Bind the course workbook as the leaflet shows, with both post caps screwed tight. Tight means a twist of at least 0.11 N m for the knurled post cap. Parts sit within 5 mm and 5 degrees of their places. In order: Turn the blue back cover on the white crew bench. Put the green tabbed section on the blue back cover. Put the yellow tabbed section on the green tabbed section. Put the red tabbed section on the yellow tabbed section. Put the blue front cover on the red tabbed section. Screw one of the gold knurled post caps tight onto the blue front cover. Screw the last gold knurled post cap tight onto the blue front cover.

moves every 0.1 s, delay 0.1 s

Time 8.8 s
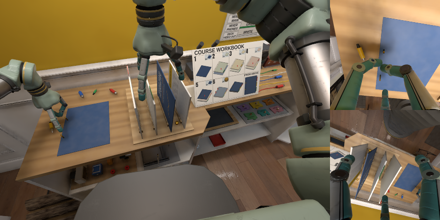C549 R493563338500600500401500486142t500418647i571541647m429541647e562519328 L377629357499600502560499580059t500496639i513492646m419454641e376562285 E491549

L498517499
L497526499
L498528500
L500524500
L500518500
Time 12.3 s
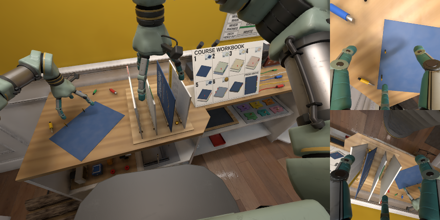C549 R493563337500600500401500486142t500418647i571541647m429541647e561519328 L389622371501600504599498515142t500582647i570459647m430459647e387555297 E491549

L502468498
L502486498
hold
hold
hold
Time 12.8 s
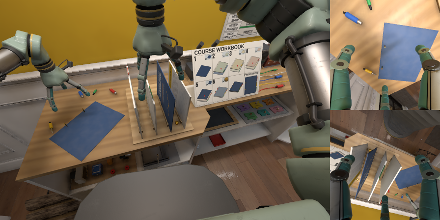C549 R493563338500600500401500486142t500418647i571541647m429541647e561519328 L389612370502600504599498515142t500582646i571459647m429459647e387551297 E491549

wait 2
R501499498500498501500
R499500498499495501500
R498501496498492502500
R497502495497489503500e500503501
R496503493497487504500e501503501
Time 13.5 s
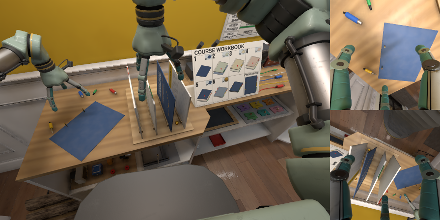C549 R493564337499600499402499482142t500418647i571541647m429541647e561519328 L390611370502600503599498515142t500582646i571459647m429459647e387551297 E491549

R495504492496484506500e502502501
R493504491496481507500e502503501
R491504490495478509500e503504501
R490504488495475510500e502505502
R488504486495473512500e503506502
